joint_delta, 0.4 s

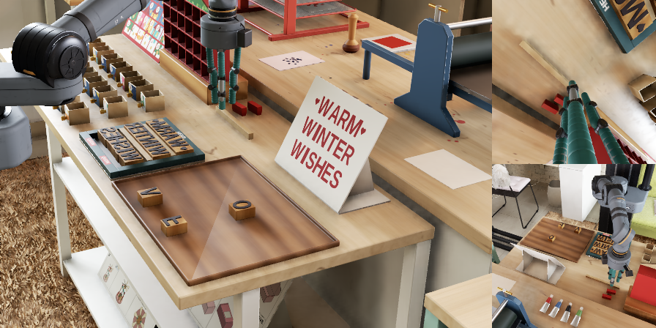R joints 21 -49 64 45 -24 84 94, 657 177 46, 1 0 -100, -100 1 -1, 32. Torso joints 730. Base. Camera -115 -1456 766, 41 80 -44, 89 -45 1

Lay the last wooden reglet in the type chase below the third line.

R503497503500503494501500
